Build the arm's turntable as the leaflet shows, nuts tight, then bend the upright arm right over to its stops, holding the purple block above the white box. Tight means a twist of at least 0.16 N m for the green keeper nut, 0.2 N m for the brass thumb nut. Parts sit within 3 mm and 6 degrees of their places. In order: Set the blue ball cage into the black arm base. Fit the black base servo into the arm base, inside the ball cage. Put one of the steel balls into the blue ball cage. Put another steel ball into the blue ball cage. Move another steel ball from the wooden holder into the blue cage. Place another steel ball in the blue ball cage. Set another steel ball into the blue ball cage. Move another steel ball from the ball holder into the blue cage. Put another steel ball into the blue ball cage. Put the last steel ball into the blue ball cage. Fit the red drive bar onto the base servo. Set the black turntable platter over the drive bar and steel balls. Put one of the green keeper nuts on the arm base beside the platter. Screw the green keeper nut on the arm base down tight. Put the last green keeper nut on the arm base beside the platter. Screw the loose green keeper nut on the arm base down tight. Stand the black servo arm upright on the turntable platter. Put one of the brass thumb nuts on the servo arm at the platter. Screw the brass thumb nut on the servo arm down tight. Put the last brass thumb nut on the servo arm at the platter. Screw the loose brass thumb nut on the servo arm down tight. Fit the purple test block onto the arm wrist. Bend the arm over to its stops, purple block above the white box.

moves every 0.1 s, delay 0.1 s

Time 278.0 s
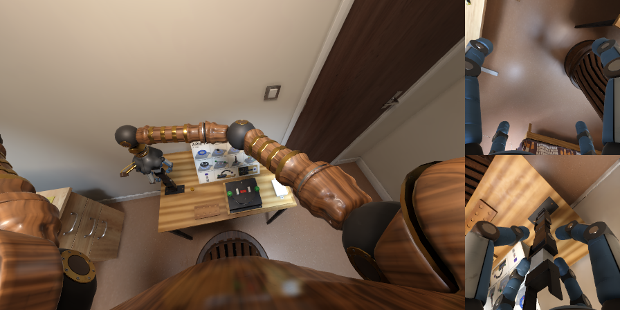C557 R407683341500600500485500599065t500458679i542500679m500542679r458500678e511609340 L337642200500600500519500598195t500610679i610500679m500390679r390500679e351567302

hold
hold
R502499499
Rt500503500i498500500m500497500r502500500
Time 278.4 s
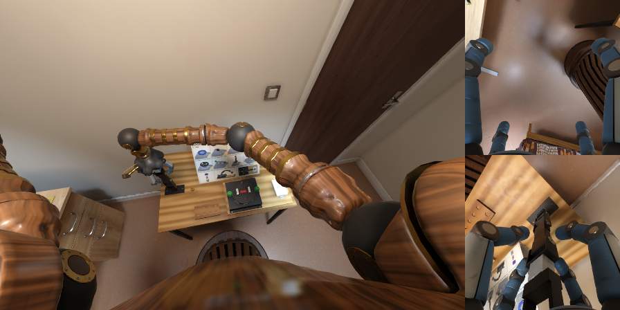C557 R406684341500600500485500599065t500458679i542500679m500542679r458500678e511610340 L337642200500600500519500598195t500610679i610500679m500390679r390500679e351567302

Rt500505500i496500500m500495500r504500500
Rt500505500i496500500
Rt500505500i496500500m500495500r504500500
Rt500505500i496500500m500495500r504500500
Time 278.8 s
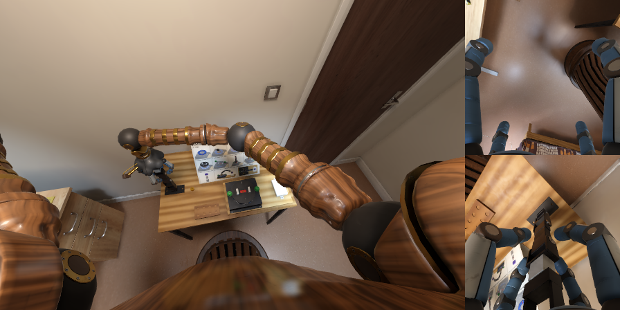C557 R407684341500600500485500599055t500463679i539500679m500538679r462500678e511610340 L337642200500600500519500598195t500610679i610500679m500390679r390500679e351567302

Rt500505500i496500500m500495500r504500500
Rt500505500i496500500m500495500r504500500
Rt500505500i496500500m500495500r504500500
Rt500505500i496500500m500495500r504500500
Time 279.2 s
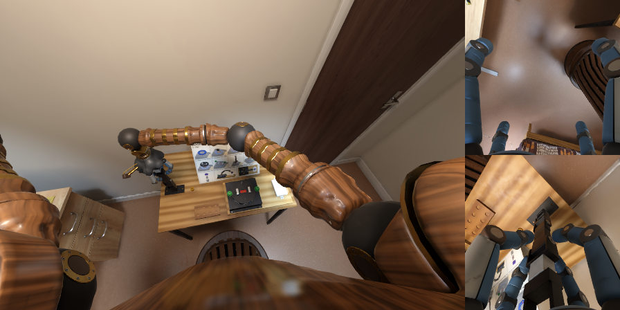C557 R407684341500600500485500599043t500469679i534500679m500532679r466500679e511610340 L337642200500600500519500598195t500610679i610500679m500390679r390500679e351567302

Rt500505500i495500500m500495500r504500500
Rt500505500i495500500m500494500r504500500
Rt500505500i495500500m500494500r500499500
Rt500505500i501500500m500494500
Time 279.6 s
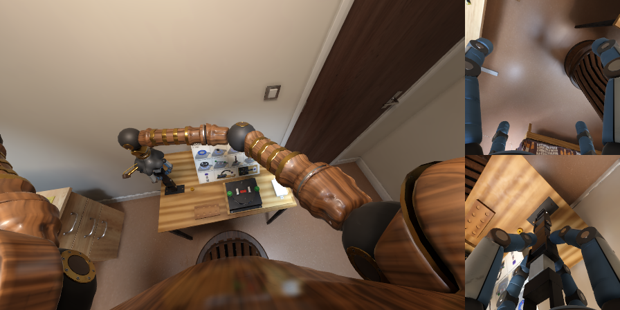C557 R407684341500600500485500599032t500475679i530500679m500527679r469500679e511610340 L337642200500600500519500598195t500610679i610500679m500390679r390500679e351567302

Rt500506500m500494500
Rt500506500m500494500
Rt500506500m500494500
Rt500501500m500494500
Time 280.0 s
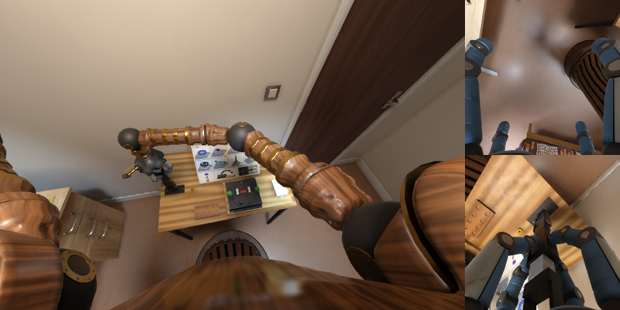C557 R407684341500600500485500599019t500481679i531500679m500520680r468500679e511610340 L337642200500600500519500598195t500610679i610500679m500390679r390500679e351567302

Rt500506496i491500496m500491494r508500496
Rt500516490i477500489m500477485r523500489
Rt500526483i466500480m500466474r534500480
Rt500526482i464500478m500463472r536500479
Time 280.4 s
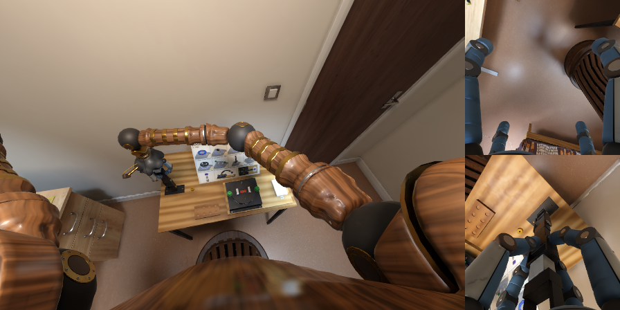C557 R407684341500600500485500599015t500483679i529500678m500517679r470500678e511610340 L337642200500600500519500598195t500610679i610500679m500390679r390500679e351567302

Ri465500478r535500479
hold
Rt500525483
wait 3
R501497499
R501496499
hold
hold
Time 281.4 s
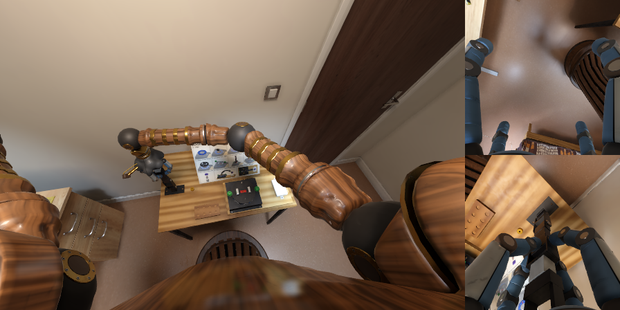C557 R406684341500600500485500599013t500484678i528500678m500517679r471500677e511610340 L337642200500600500519500598195t500610679i610500679m500390679r390500679e351567302

hold
R502492499
R503485499500499500500
R510480498500496500500
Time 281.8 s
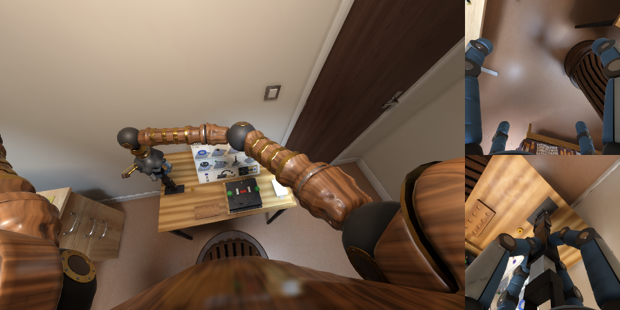C557 R407681341500600500484500599013t500484678i528500678m500517679r471500677e512609341 L337642200500600500519500598195t500610679i610500679m500390679r390500679e351567302

R519479497500493500500
R534477497500487500500e528496515
R547477496500481500500e540496519
R556479496500478500500e545497518
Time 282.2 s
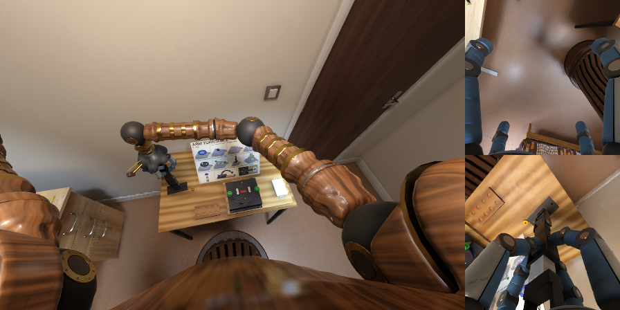C557 R420672340499600501466499594013t500484678i528500678m500517679r471500677e526608347 L337641200500600500519500598195t500610679i610500679m500390679r390500679e352567302

R558481495499477499500e547495516
R558482494499477498500e547495513
R558483494499477498500e548494511
R559485494499476499500e549494508
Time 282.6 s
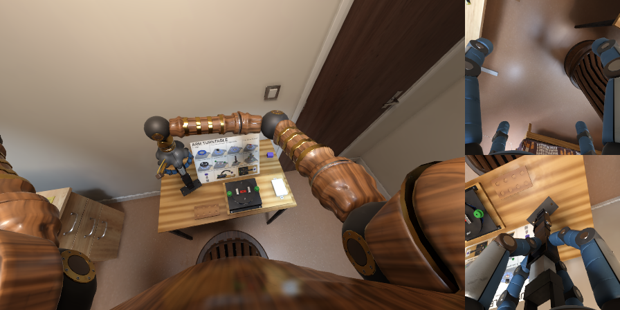C557 R445665338499600501436499576013t500484678i528500678m500517679r471500677e548607353 L336641200500600500519500598195t500610679i610500679m500390679r390500679e351567301

R559485495499476499500e551492506
R559485495499477498500e550490504
R560486495500477498500i465499479m499463472r534499480e550489501
R560487494499476499500e553488498
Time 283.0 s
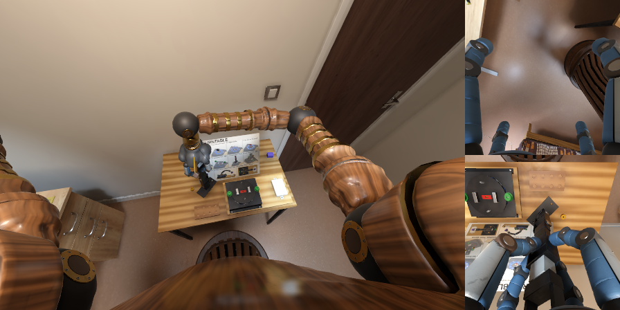C557 R470659336499600501413498549013t500484678i528500678m500517679r471500677e572603355 L336642200500600500519500598195t500610679i610500679m500390679r390500679e351567301

R559486494499476499500e554486495
R559487494499476498500e554486492
R559488494500476498500e556486488
R559491495500476499500e557485483
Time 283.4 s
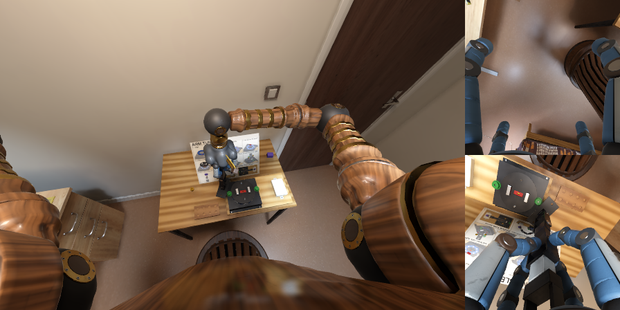C557 R492654334499600500402499519013t500484678i528500678m500517679r471500677e591599352 L336642200500600500519500598195t500610679i610500679m500390679r390500679e350567301

R557493495499477499500e557485479
R549498495499481499500e547490478
R537503496499486499500e535494481
R520510498500492499500e520500488
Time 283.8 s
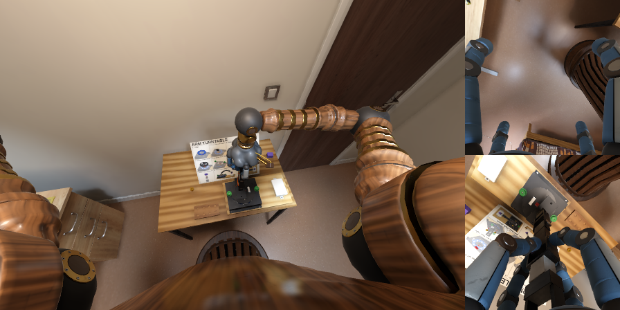C557 R515653332499600500401499485013t500484678i528500678m500517679r471500677e619594341 L336641200500600500519500598195t500610679i610500679m500390679r390500679e350567302

R508515499500497499500e506504494
R502510499
R501502500
hold
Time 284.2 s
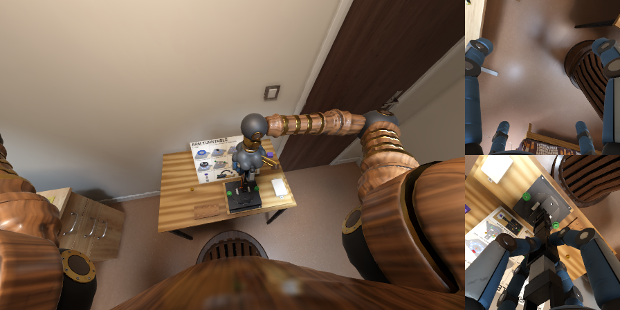C557 R517658332500600500402500483013t500484678i528500678m500517679r471500677e621595339 L335642200500600500519500598195t500610679i610500679m500390679r390500679e350567301

hold
hold
hold
R501500499
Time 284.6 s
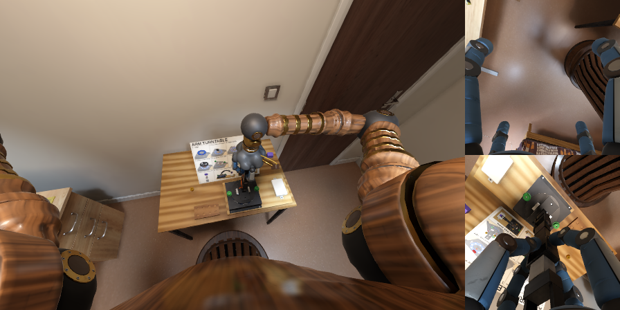C557 R517658332500600500401500483013t500484678i528500678m500517679r471500677e621595339 L336642200500600500519500598195t500610679i610500679m500390679r390500679e350567302

hold
Rt500525484i466498479m500462471r534499480
hold
hold
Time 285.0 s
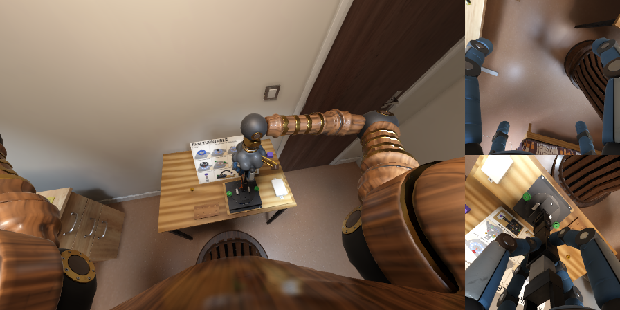C557 R517658332500600500401500483013t500484678i528500678m500517679r471500677e621595339 L336642200500600500519500598195t500610679i610500679m500390679r390500679e350567301

R501500499
R501501499
R501502499
R500501499500501500500
